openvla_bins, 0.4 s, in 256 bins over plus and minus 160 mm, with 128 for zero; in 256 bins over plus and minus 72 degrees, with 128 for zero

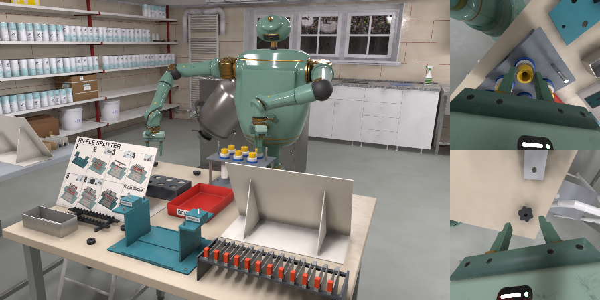R -383 19 2085, -1 96 27, -100 1 -7, 56. L 156 -4 1787, -1 96 27, 16 27 -95, 39. Base. Camera 663, 1 -96 -27

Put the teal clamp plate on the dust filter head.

128 128 128 128 128 128 130 128 124 127 128 128 128 107 128 128 128
